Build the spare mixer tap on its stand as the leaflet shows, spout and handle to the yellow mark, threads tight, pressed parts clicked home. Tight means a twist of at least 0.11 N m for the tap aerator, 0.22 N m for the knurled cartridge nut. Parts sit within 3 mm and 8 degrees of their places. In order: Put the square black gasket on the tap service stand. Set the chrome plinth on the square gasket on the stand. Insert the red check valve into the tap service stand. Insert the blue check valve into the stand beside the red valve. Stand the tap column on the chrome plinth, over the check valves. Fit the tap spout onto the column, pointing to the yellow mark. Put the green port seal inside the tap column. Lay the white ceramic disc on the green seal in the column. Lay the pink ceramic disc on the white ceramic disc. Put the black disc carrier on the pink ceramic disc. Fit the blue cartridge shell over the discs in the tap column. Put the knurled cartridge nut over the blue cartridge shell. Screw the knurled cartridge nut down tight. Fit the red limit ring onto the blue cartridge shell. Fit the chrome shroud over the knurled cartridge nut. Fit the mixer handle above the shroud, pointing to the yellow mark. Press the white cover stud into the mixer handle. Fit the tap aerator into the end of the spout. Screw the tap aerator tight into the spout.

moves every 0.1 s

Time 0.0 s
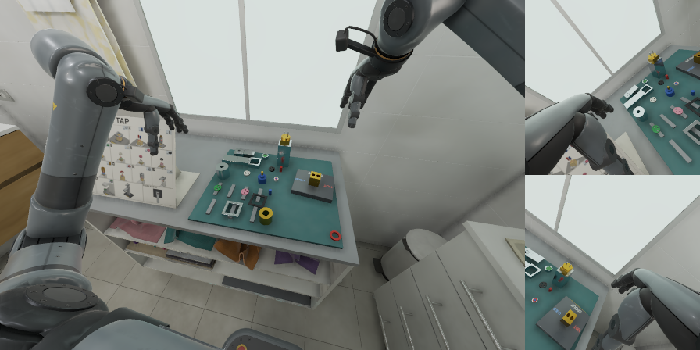C543 R554543355500600500525500597096t517487622i529606624m506607625r482607621e604530271 L434558351500600500475500403096t517513622i529394623m506393625r482393621e394582285 E515543

hold
R500497500 L500497500
R500491500e500491500 L500491500e500491500
R500483500e500483500 L500483500e500483499
R500477499e500477500 L500477499e500477500
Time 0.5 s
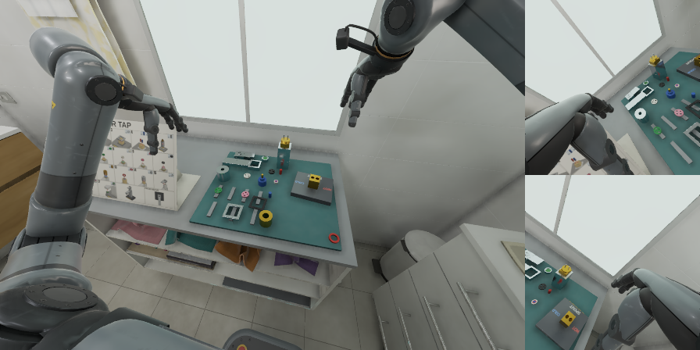C543 R554542356500600500525500597096t517487622i529606624m506607625r482607621e604529271 L434558351500600500475500403096t517513622i529394623m506393625r482393621e394581285 E515543

R500473499e499476500 L500473499e500475503
R500476500e499478500 L500476500e500477502
R500480500e500480500 L500480500e500480500
R500481500e500481500 L500481500e500481499
R500480500e500480500 L500481500e500481500
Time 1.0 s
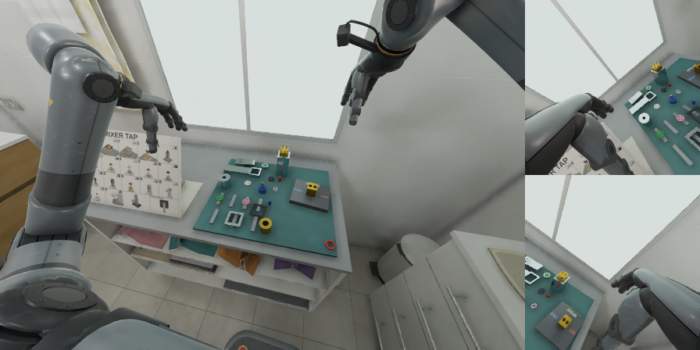C543 R554541355500600500525500597096t517487622i529606624m506607625r482607621e604530271 L434557351500600500475500403096t517513622i529394623m506393625r482393621e394582286 E515543

R500484500e501483500 L500484500e500484498
R500492500e502489499 L500492500e500490497
hold
hold
hold
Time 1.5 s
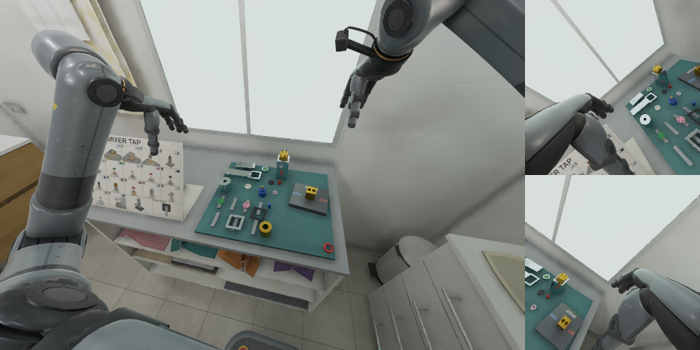C543 R554543356500600500525500597096t517487622i529606623m506607625r482607621e604529271 L434558351500600500475500403096t517513622i529394623m506393625r482393621e394582285 E515543

hold
R500499499 L500499499
B507500495
B521500484
B535499472
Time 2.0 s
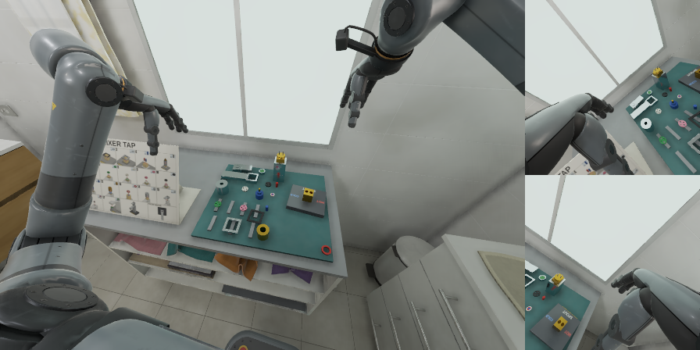C543 R554541356500600501525499597096t517487622i529606623m506607625r482607621e604530272 L434558351501600501475501403096t517513622i529394623m506393625r482393621e394582284 E515543

R505505507 L504503507 B542499466
L505502506 B539499469
B528499479
B512500491
R494493490 L495496490
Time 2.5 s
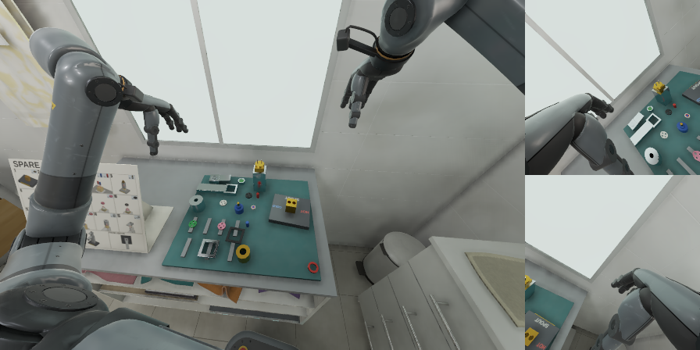C544 R554544354499600499525501597096t517487622i529606623m506607625r482607621e603529267 L434559350500600499475499403096t517513622i529394623m506393625r482393621e393581282 E515543

hold
hold
hold
hold
hold
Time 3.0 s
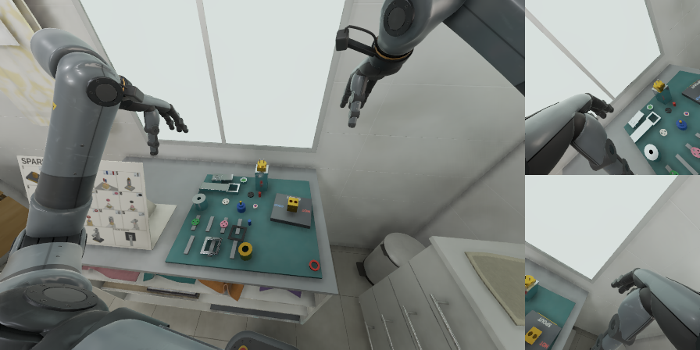C543 R554543355500600499525501597096t517487622i529606623m506607625r482607621e603529270 L434558351500600499475499403096t517513622i529394623m506393625r482393621e393581284 E515543

hold
hold
hold
hold
R500503502500500501500
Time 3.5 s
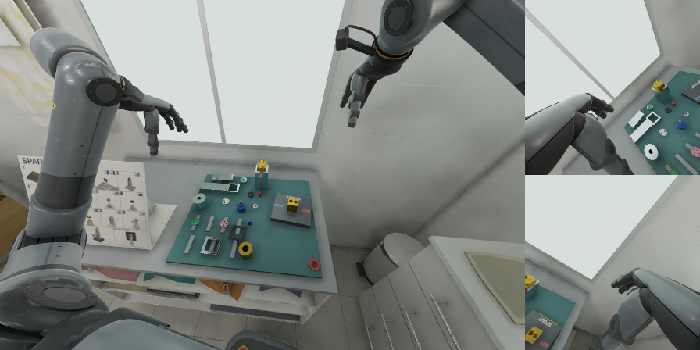C543 R554542356500600500525500597096t517487622i529606623m506607625r482607621e604529271 L434558351500600500475500403096t517513622i529394623m506393625r482393621e394582285 E515543

R495503500500499504500
R488504498501498507500
R482506497501498510500e503504498
R478508498500497514500e505505496
R473509496500497519500e506508496
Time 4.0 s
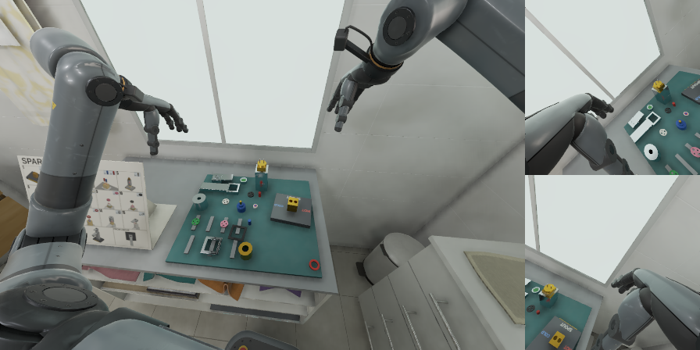C543 R545546355481598500521504598096t517487622i529606623m506607625r482607621e605532270 L434558351500600500475500403096t517513622i529394623m506393625r482393621e394582285 E515543

R468509493499497523500e507513496
R463506490498498527500e508513494
R460501486497499531500e509515493
R459496484494501536500e510516491
R461491483491502540500e510517490
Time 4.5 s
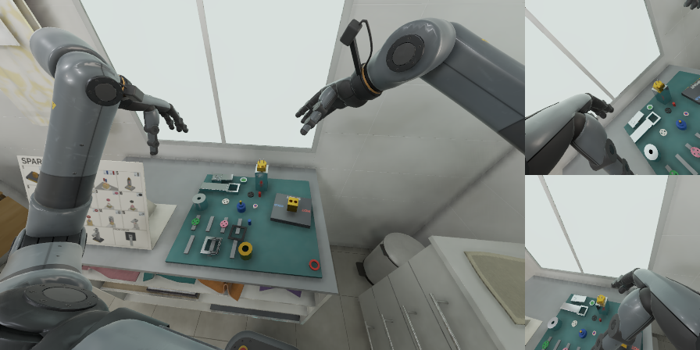C543 R522545348431572494513520597096t517487622i529606623m506607625r482607621e610538267 L434558351500600500475500403096t517513622i529394623m506393625r482393621e394581285 E515543

R465484482487504543500e510521490
R472476483483506547500e512521487
R481471487479509550500e511521486
R493468493474512552500e511521484
R506469502470514553500e510523483
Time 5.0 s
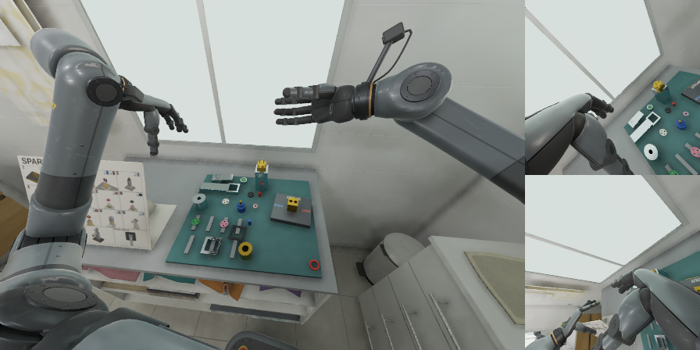C543 R511528341401489498492558581096t517487622i529606623m506607625r482607621e615548261 L434558351500600500475500403096t517513622i529394623m506393625r482393621e394581285 E515543

R521474512465516555500e510522481
R535479520463518555500e508520482
R548477526464519554500e507517483
R558466527469520555500
R566460524473521555500
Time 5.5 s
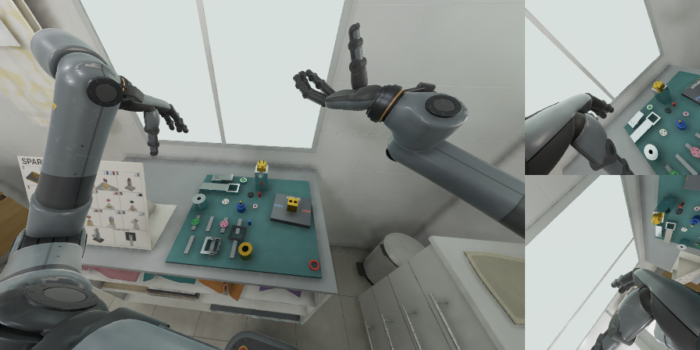C543 R536511355460427555444567548096t517487622i529606623m506607625r482607621e619558252 L434558351500600500475500403096t517513622i529394623m506393625r482393621e394582285 E515543

R570466519475520554500e504504491
R571480513475519554500
R568497507475518552500
R563509501476518551500
R555519495477517549500
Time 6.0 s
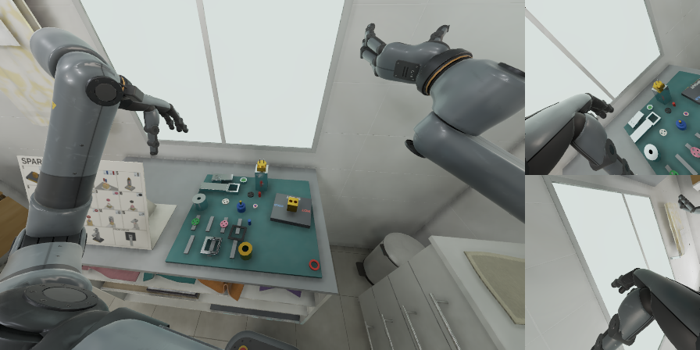C543 R575508361545465582417518553096t517487622i529606623m506607625r482607621e621558247 L434558351500600500475500403096t517513622i529394623m506393625r482393621e394581285 E515543

R546528489477517547500
R537533483478517543500
R530539479477518541500
R523548479476517542500
R516556483476515543500e500510495
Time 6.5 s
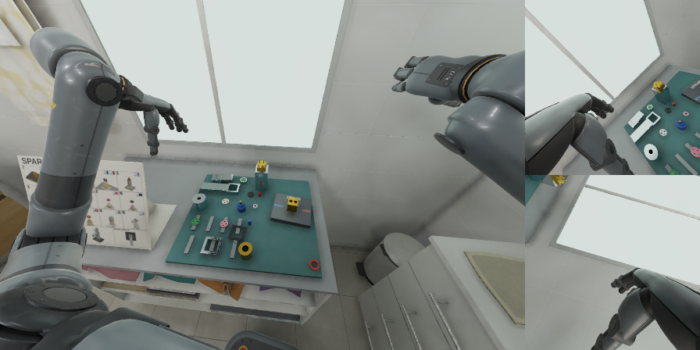C543 R593533351564545562437484576096t517487622i529606623m506607625r482607621e622560243 L434558351500600500475500403096t517513622i529394623m506393625r482393621e394582285 E515543

R510557488477513541500e500509495
R504551489478512537500e500506497
R499544487479512534500e499507499
R496538486481511530500e499507498
R495531485483510525500e500506496
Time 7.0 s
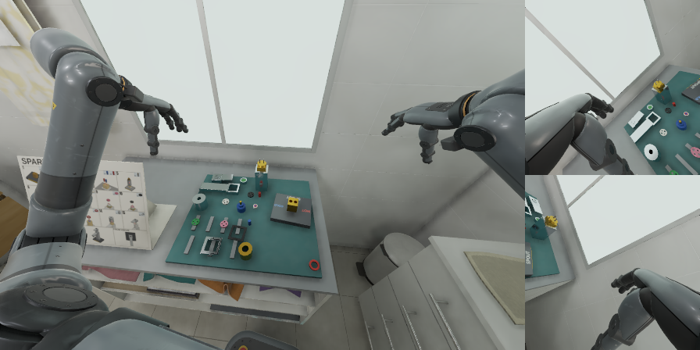C543 R592560342527593523467486593096t517487622i529606623m506607625r482607621e622564241 L434558351500600500475500403096t517513622i529394623m506393625r482393621e394582285 E515543

R494526486485509521500e500504497
R494520488487508518500e500504497
R495515489489507514500
R496510491492505510500
R497507494494503507500
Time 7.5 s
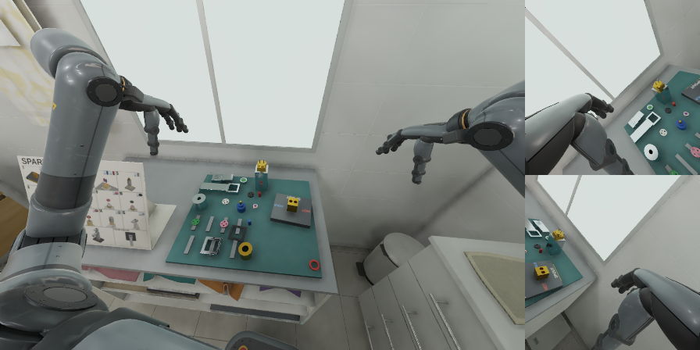C543 R589569336502600502482499598096t517487622i529606623m506607625r482607621e622567239 L434558351500600500475500403096t517513622i529394623m506393625r482393621e394582285 E515543

R498503497
R499501499499501501500
R500500500
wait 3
Lr500502501
Lr502525501
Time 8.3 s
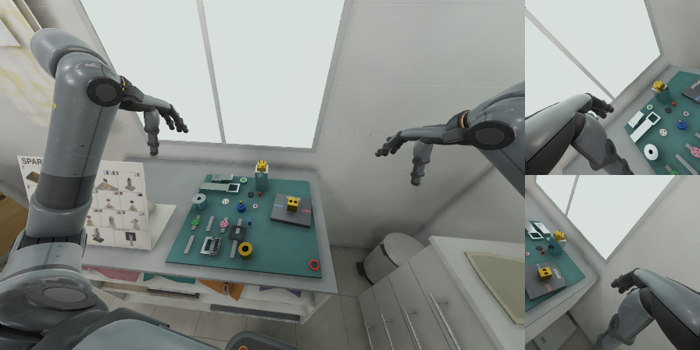C543 R588570335500600500483501599096t517487622i529606623m506607625r482607621e622567240 L434558351500600500475500403096t517513622i529394623m506393625r482393621e394582285 E515543

Lr505554485
Lr505560459
Lr503541447
hold
hold
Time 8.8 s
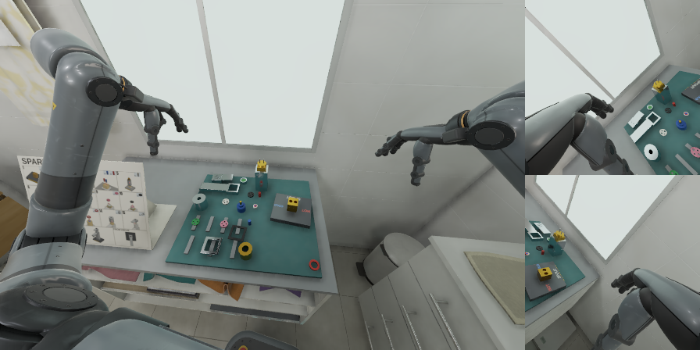C543 R588570335500600500483500599096t517487622i529606623m506607625r482607621e622567240 L434558351500600500475500403096t517513622i529394623m506393625r487460573e394582285 E515543

Lr500500494
R499502500 L501502500500501500500t500497501i500503501m500503500
R494513502502504500500 L506510498500507500500t500492502i499508501m500509500e495502492
R487526505505508501500 L512520496500513500500t500488502i499511501m500512500e490503483
R480541508509513501500 L518532493500521500500t500490501i499512500m500512500e488506475
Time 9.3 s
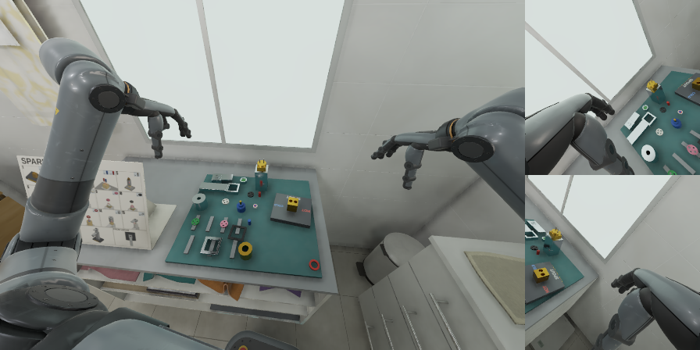C543 R585575336500600503489497599096t517487622i529606623m506607625r482607621e621570238 L437562350500600500466500406088t517506624i528402625m506401625r487460567e392582281 E515543

R475551509511517500500 L523542491500527500500t500489500i499511500m500512500e495514476
R472557508512518500500 L526547489500530500500t500491500i500505500m500505500
R471558507512518499500 L528548488500531500500t500497500i500505500m500505500
R469558503512518498500 L530547485500531500500t500499500i500500499m500501500
R469554498511517497500 L530547483500531499500t500494500i500504500m500505500r500500499
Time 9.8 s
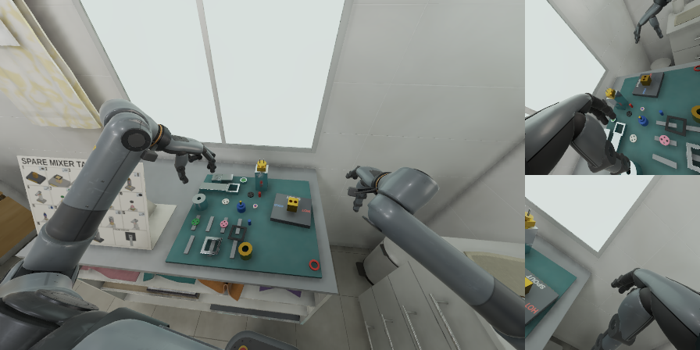C543 R571605341506597523521476595096t517487622i529606623m506607625r482607621e613590234 L451587344499600500422499438067t517495624i527413625m506412625r487460567e392592271 E515543

R475542495509513498500 L529546481500531499500t500499500i500501500m500502500r500500501
R482529495506509498500 L529546479500530500500t500496500i500504501m500503500r500500499
R492515498503505499500 L529544478500529500500t500501500i500499500m500499500r500500501
R498505500 L529544477499529500500i500499500
L527543476500528500500m500499500
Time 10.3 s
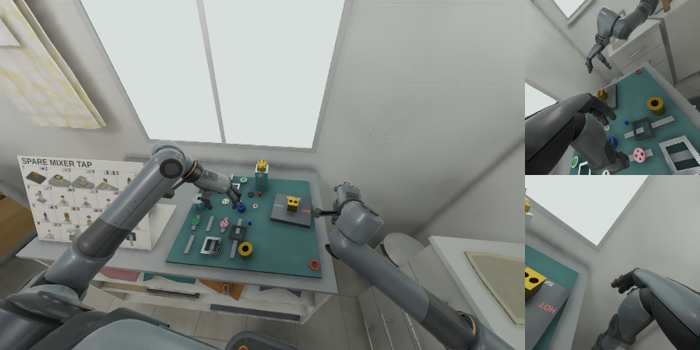C543 R563618340512594531535466588096t517487622i529606623m506607625r482607621e604600234 L467612333499600500401499490062t517492624i527414625m506414625r487460567e396598267 E515543

L525540478500526499500
L518532484500519499500
L511523491500511500500
L504511496500505500500
L501503498e503504498
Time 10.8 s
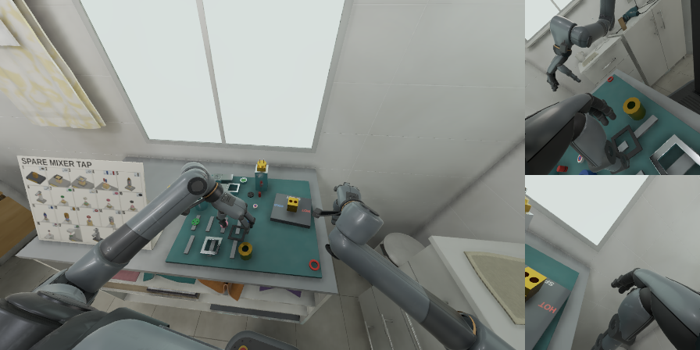C543 R563618339512594531534467588096t517487622i529606623m506607625r482607621e604600233 L475627326499600500402499520063t517493624i527414625m506413625r487460567e398600268 E515543

hold
hold
hold
hold
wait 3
L500506501500499500500
